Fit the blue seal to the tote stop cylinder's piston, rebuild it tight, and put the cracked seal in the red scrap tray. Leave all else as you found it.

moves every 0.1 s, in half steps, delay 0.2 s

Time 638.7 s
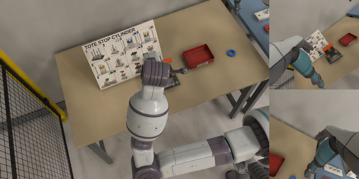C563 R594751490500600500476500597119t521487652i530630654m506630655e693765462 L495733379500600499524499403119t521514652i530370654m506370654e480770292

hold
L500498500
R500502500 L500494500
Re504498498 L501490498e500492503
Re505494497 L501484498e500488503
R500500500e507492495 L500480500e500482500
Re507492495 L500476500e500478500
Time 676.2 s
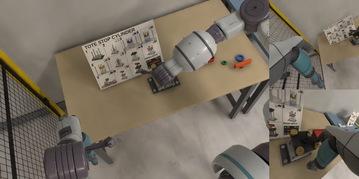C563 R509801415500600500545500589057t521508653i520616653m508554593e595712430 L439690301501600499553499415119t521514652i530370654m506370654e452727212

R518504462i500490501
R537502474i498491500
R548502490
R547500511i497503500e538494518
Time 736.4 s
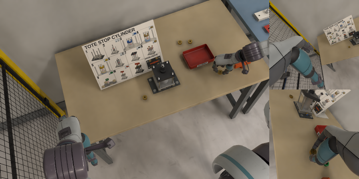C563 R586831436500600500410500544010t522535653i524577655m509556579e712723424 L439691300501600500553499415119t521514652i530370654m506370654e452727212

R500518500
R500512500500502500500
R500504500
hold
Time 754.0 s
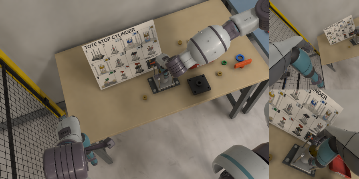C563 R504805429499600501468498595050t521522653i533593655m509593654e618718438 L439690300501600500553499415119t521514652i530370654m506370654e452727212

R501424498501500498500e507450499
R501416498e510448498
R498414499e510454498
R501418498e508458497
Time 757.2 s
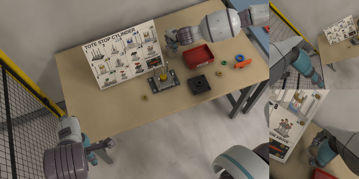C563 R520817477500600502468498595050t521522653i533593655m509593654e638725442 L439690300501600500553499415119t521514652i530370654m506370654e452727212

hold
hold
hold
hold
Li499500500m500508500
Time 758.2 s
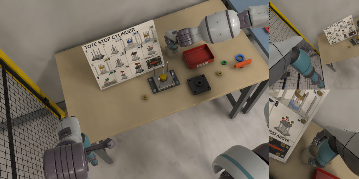C563 R519818477499600502468498595050t521522653i534593654m509592654e638726442 L439690300501600500553499415097t521514652i524371653m506422636e452727212

Lm501503491
Lm501501493
hold
hold
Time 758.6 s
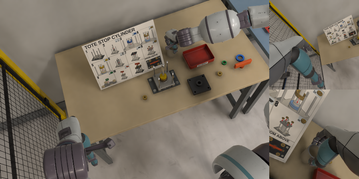C563 R519818477499600502468498595049t521522653i534593654m509593654e638726442 L439690300501600500553499415085t521514652i521371653m508445597e452727212

hold
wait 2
Rt501511499i500495500m500495499 L522514531502500494500t500497501i500510502
Rt501500500i500499500m500499500 L545528563507500490500t500493501i500514502
Rt500499500i500501500m500501500 L557542576508500486500t500490501i500515501
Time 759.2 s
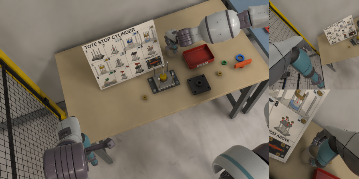C563 R519818477499600502468498595050t520522653i534593654m509593654e638726442 L439691301501600500553499415085t521514652i521371653m509446593e452727212

R500502500 L557552576508498486500t500490500i500511500
Rt499500500i500501500m500501500 L554560573511498485500t500490500i500510500
R500496500t500499500i500501500m500501500 L553564570511500485500t500490500i500506500
R500478500t500495500i500505500m500505500 L553564568511500485500t500490500i500506500
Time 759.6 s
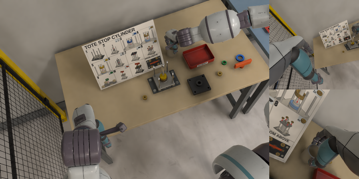C563 R520818477500600502468498595054t521520653i534595655m509594654e638726442 L453702319511599506554499416062t522500653i522391654m509446593e452728212

R500458500t501492500i500509500m500509500 L553566568511500485500t500489500i500505500
R499446497t501491500i500510500m500510500e506470501 L552568566511500485500t500498500i500503500
R499444491t501492500i500509500m500509500e506466501 L551568565511500485500t500494500i500508500m500500498
R491432475502500501500i500505500e504460500 L551570565510500487500t500499500i500501500m499500500
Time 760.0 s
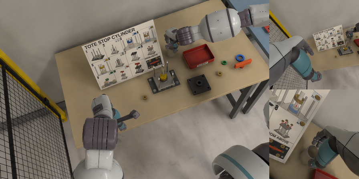C563 R520811477499600502468498595069t521513653i534603655m509603654e639722442 L464716334522597512553499416047t522489653i522398654m509446593e452731213

R485426453502500501500t500497500e498462499 L549574564510498487500t500498500i500501500m500500501
R479422437e490460498 L549574564511498485500t500498500i500497500
R476432424502500501500e482462497 L548576562511500485500
R472442423e474466495 L543572557512500488500
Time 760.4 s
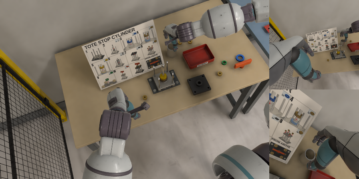C563 R517798470498600503468496595079t521508653i534608655m509608654e639714442 L473729346530594517554498416044t522487653i522400655m508446593e452728212

R472450423503500499500e472468495 L539570556512498488500
R473462425e466476494 L535566550509498489500e504392500
R476468429e466480494 L533562545509498489500e505388515
R479476432502500501500e466484494 L532562542509498489500e499412532
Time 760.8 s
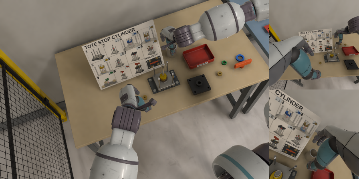C563 R512785453498600506468494595080t521508653i534608655m509608654e633707441 L482744359538590523554498416043t522485653i522399655m509446593e453709212

R476482433e462490492 L528562540508498491500
R473492430e460490492 L527562538508500491500
R475502435501498498500 L526564535509500489500e486468553
R481516453 L525564533508498491500e486476559
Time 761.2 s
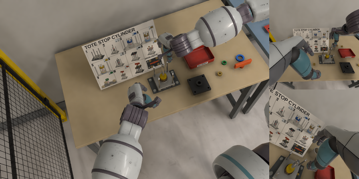C563 R507781438497600507468493595080t521508653i534608655m509608654e626705439 L489757368544586527554498416043t522485653i522399655m509446593e452692221

R490534472500500500500 L523564532508498491500e482492558
R497538486 L523562532508500491500e479514554
R499542493500500500500 L520562530507500490500e477532549
R500544496 L519564528506498492500e476548546
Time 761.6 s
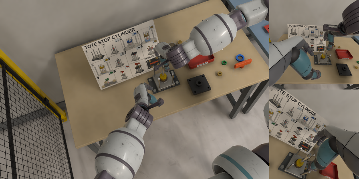C563 R504785429497600508468492594080t521508653i534608655m509608654e620707438 L495770375550580532555499416043t522485653i522399655m509446593e448688234

R498538499 L518562525506498492500e478550543
R500528500 L517564522508498492500e479554534
L517566520508498491500e482560536
L517568520507500490500e483562534
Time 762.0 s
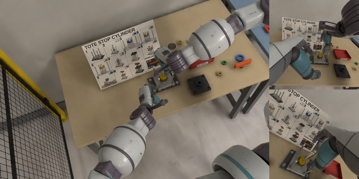C563 R504794429498600508468492594080t521508653i534608655m509608654e619712438 L499785382555575535555499416043t522485653i522399655m509446593e443698244

R500498500 L514570519507500490500e485566530
Re504504502 L509576515508498491500e490572524
L508576512508498491500e491572520
L507576509508498491500e495574517
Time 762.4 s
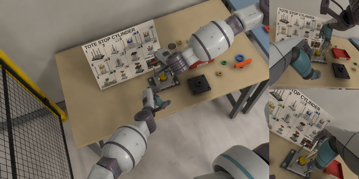C563 R504795429497600508468492594080t521508653i534608655m509608654e619712438 L503800386560570539555499416043t522485653i522399655m509446593e440710252

L505578504506498492500e497576507
L501548503505500493500e500552500
L500520500e501524498
Le501506498
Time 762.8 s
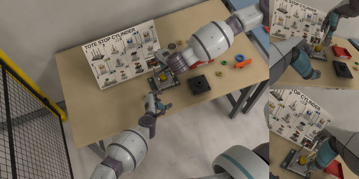C563 R504794429497600508468492594080t521508653i534608655m509608654e619712438 L504814387564565541555499417043t522485653i522399655m509446593e439724254

L501500498
R500502500t500502500i500499500m500499500
R500514500t500505500i500496500m500495500
R500524500t500508500i500492500m500492500
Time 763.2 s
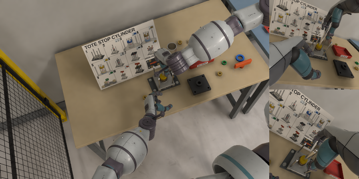C563 R504794429497600508468492594079t521508653i534608655m509608654e619712438 L504815387564564542555499416043t522485653i522399655m509446593e440724254

R500528500t500510500i500490500m500490500
R499522497t500511500i500489500m500489500
R499512497t500510500i500489500m500489500
R500504500t500509500i500489500m500490500 L500500500
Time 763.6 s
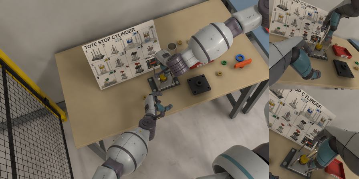C563 R504799429497600508468492594061t521517653i534599655m509599655e618716438 L504815387564564542555499417043t522485653i522399655m509446593e440724254

Rt500508500i500495500m500495500
Rt500502500i500496500m500497500
Rt500499500i500499500m500499500
Rt500502499i500496499m500497499
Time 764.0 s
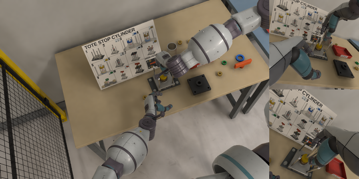C563 R504800429497600508468492594039t522528653i534588655m509588655e618716438 L504815387564564542555499417043t522485653i522399655m509446593e439724254

R500502500t500503500i500497500m500497500
Rt500505500i500495500m500495500
Ri500496500
Rt500504500i500495500m500495500
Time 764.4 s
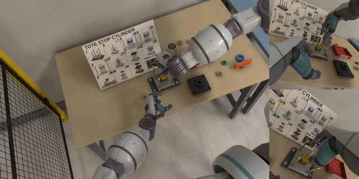C563 R504800429497600508468492594033t522530653i534583655m509584654e618716438 L504815387564564542555499417043t522485653i522399655m509446593e439724254

Rt500504500i500495500m500495500
Rt500504500i500495500m500495500
Rt500504500i500495500m500495500
Rt500504500i500495500m500495500
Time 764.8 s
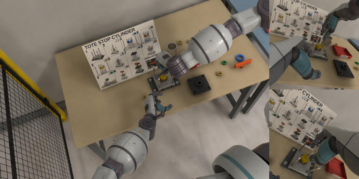C563 R504800429497600508468492594022t522535653i534577655m509578654e618716438 L504815387564564542555499417043t522485653i522399655m509446593e439724254

Rt499505500i500495500m500495500
Rt499505500i500495500m500495500
Rt500505500i500495500m500495500
Rt500500499i500494500m500495500
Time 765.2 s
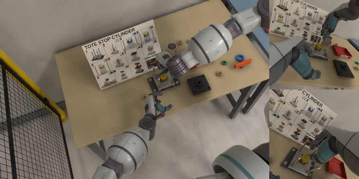C563 R504800429497600508468492594009t521541653i534570655m509571655e618716438 L504815387564564542555499417043t522485653i522399655m509446593e439724254

Rt500499500i500495500m500495500
Rt500506499i499498499m500499499
Rt501513497i498497498m500498498
Rt502518495i498495497m500496497
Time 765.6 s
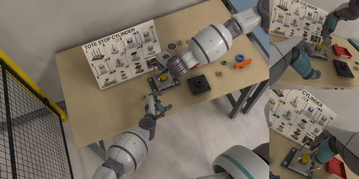C563 R504800429497600508468492594006t521541653i534567655m509568655e618716438 L504815387564564542555499417043t522485653i522399655m509446593e439724254

Ri498493497m499493497
Rt502516495i498492497
R500494500e496490498
R498486499
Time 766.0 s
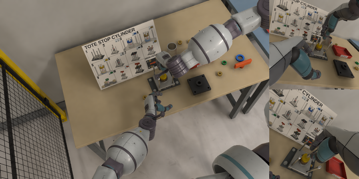C563 R504800429497600508468492594004t521543653i533568655m508568654e618716438 L504815387564564542555499417043t522485653i522399655m509446593e439724254

R498474499
R500470500
R500474500
hold
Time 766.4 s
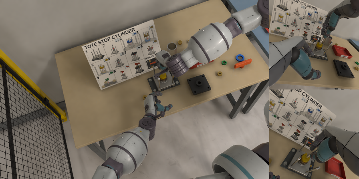C563 R504796429497600508468492594004t521543653i533568655m508568654e618714438 L504815387564564542555499417043t522485653i522399655m509446593e439724254

hold
hold
R512498466e496496498
R525498430e493496497
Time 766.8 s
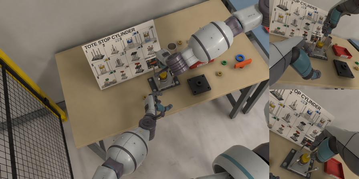C563 R504795428497600508468492594004t521543653i533568655m508568654e619713438 L504815388564564542555499417043t522485653i522399655m509446593e439724254

R530498415502502501500e486498496
R529498417e482500497
R531500422t501514496i499491497e486500498
R534498430e490500498
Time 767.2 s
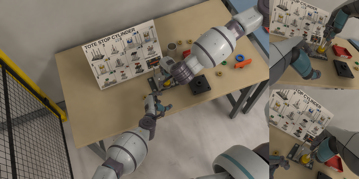C563 R510796411496600509469491594004t522544653i534568655m508568654e616713438 L504815387564564542555499416043t522485653i522399655m509446593e439725254

R540498443e498500499
R543504455e503504499
R534522471e504514502
R522540483e498524499
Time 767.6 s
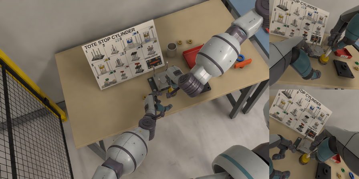C563 R518796400496600509469491594002t522544653i535567655m508568655e616714438 L504815387564564542555499417043t522485653i522399655m509446593e439724254

R509552493e494530499
R501546498e494524499
R500536500
R500520500
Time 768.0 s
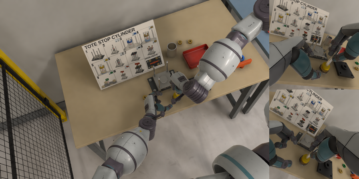C563 R521807398497600508469491595002t522544653i535567655m508568655e615720438 L504815388564564542555499417043t522485653i522399655m509446593e439725254

R503508499
hold
Rt499514495m500493496
hold
